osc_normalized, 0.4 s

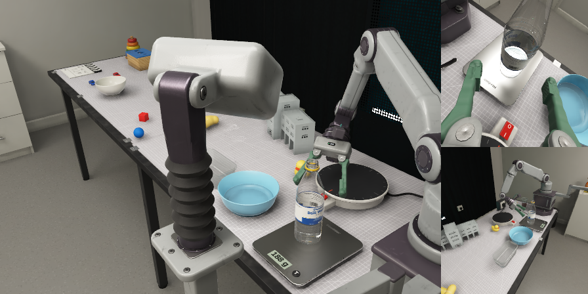R 338 -61 880, -33 72 -61, 91 42 1, 100. Camera -232 578 1442, 75 -47 -47, -55 -83 -5

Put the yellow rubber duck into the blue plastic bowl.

[0.083, -0.052, 0.003, -0.102, -0.031, -0.022, -0.99]
